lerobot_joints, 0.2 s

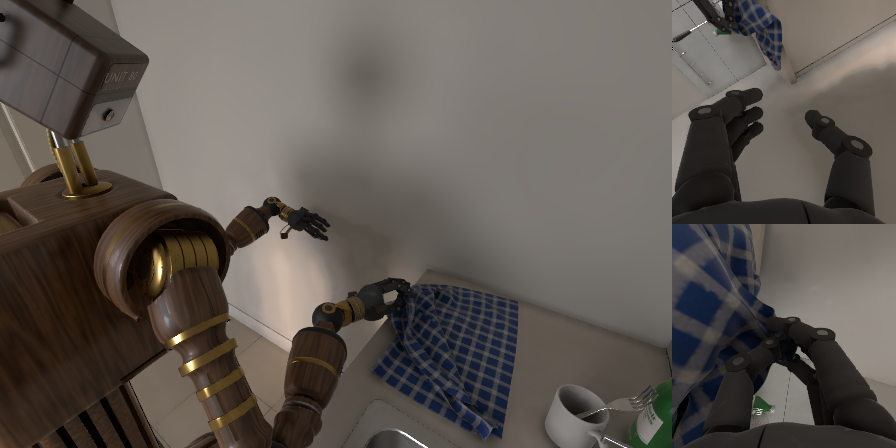R joints -23 45 127 -44 -51 59, 527 -464 1011, 90 -43 -4, 21 36 91, 0, tips 0 -2 144, 23 -9 142, 0 12 150, -23 -9 141. L joints 36 -11 72 -118 85 79, 665 -77 1007, 13 -95 -28, 48 30 -82, 49, tips 0 34 145, 23 -33 147, 0 -32 147, -23 -33 147. Torso joints 753. Camera -137 -731 1569, 72 53 -45, 59 -81 -2
{"right_j1.pos": -23.4, "right_j2.pos": 44.7, "right_j3.pos": 126.6, "right_j4.pos": -43.8, "right_j5.pos": -50.8, "right_j6.pos": 58.8, "right_grip.pos": 0, "right_thumb_x.pos": 0.0, "right_thumb_y.pos": -1.9, "right_thumb_z.pos": 143.5, "right_index_x.pos": 23.0, "right_index_y.pos": -9.0, "right_index_z.pos": 141.6, "right_middle_x.pos": 0.0, "right_middle_y.pos": 11.9, "right_middle_z.pos": 150.4, "right_ring_x.pos": -23.0, "right_ring_y.pos": -9.5, "right_ring_z.pos": 141.2, "left_j1.pos": 35.7, "left_j2.pos": -10.6, "left_j3.pos": 71.5, "left_j4.pos": -117.6, "left_j5.pos": 84.7, "left_j6.pos": 78.9, "left_grip.pos": 39, "left_thumb_x.pos": 0.0, "left_thumb_y.pos": 34.2, "left_thumb_z.pos": 144.9, "left_index_x.pos": 23.0, "left_index_y.pos": -32.5, "left_index_z.pos": 146.7, "left_middle_x.pos": 0.0, "left_middle_y.pos": -32.5, "left_middle_z.pos": 146.7, "left_ring_x.pos": -23.0, "left_ring_y.pos": -32.5, "left_ring_z.pos": 146.7, "t1.pos": 753.4}

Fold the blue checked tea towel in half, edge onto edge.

{"right_j1.pos": -15.4, "right_j2.pos": 47.8, "right_j3.pos": 121.6, "right_j4.pos": -31.5, "right_j5.pos": -55.1, "right_j6.pos": 56.1, "right_grip.pos": 0, "right_thumb_x.pos": 0.0, "right_thumb_y.pos": 14.8, "right_thumb_z.pos": 133.4, "right_index_x.pos": 23.0, "right_index_y.pos": -9.2, "right_index_z.pos": 141.5, "right_middle_x.pos": 0.0, "right_middle_y.pos": -10.6, "right_middle_z.pos": 140.8, "right_ring_x.pos": -23.0, "right_ring_y.pos": -9.7, "right_ring_z.pos": 141.0, "left_j1.pos": 35.7, "left_j2.pos": -10.6, "left_j3.pos": 71.5, "left_j4.pos": -117.6, "left_j5.pos": 84.7, "left_j6.pos": 78.9, "left_grip.pos": 39, "left_thumb_x.pos": 0.0, "left_thumb_y.pos": 34.2, "left_thumb_z.pos": 144.9, "left_index_x.pos": 23.0, "left_index_y.pos": -32.6, "left_index_z.pos": 146.7, "left_middle_x.pos": 0.0, "left_middle_y.pos": -32.7, "left_middle_z.pos": 146.7, "left_ring_x.pos": -23.0, "left_ring_y.pos": -32.7, "left_ring_z.pos": 146.7, "t1.pos": 753.3}
